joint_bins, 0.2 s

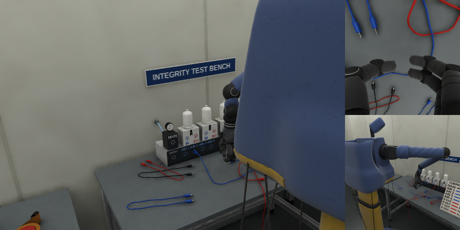R joints 86 46 -125 116 -50 -18 -6, 593 -237 82, 5 10 -99, -93 36 -1, 24, tips 0 -24 158, 15 23 160, -15 23 160. Torso joints 934. Base. Camera -361 719 799, 79 -52 -32, -57 -82 -6

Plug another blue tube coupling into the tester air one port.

122 139 130 142 125 123 64 40 128 128 128 128 128 128 128 128 128 128 128 128 128
